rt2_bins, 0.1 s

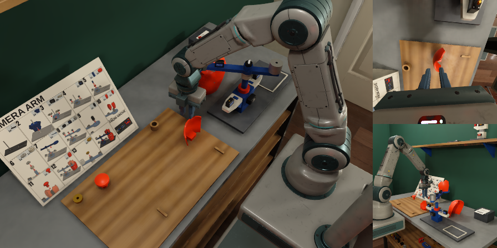R 483 73 142, 0 0 -100, -99 -17 0, 21. Base. Camera 50 613 946, 39 -49 -78, -78 -63 0

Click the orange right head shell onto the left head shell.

0 129 128 120 128 128 128 207 128 128 128
